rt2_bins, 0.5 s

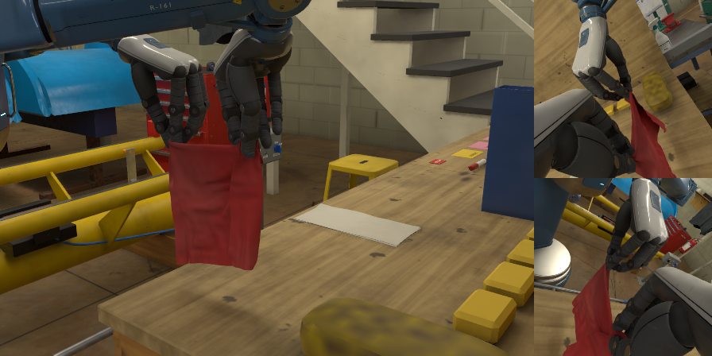R 739 -511 1152, 6 2 -100, -28 96 1, 0, tips 23 50 175, 31 70 178, 5 66 176, -17 70 173, -39 72 155. L 623 -393 1143, 14 -9 -99, -86 49 -17, 0, tips 19 -54 179, 28 -71 178, 6 -70 179, -17 -70 172, -39 -73 156. Camera 681 -1382 1345, 10 96 -28, 99 -11 -1

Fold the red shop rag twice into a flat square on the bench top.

0 116 135 126 135 120 126 255 128 128 128 128 128 128 128 128 128 128 128 128 128 128 128 140 147 129 124 120 106 255 128 128 128 128 128 128 128 128 128 128 128 128 128 128 128
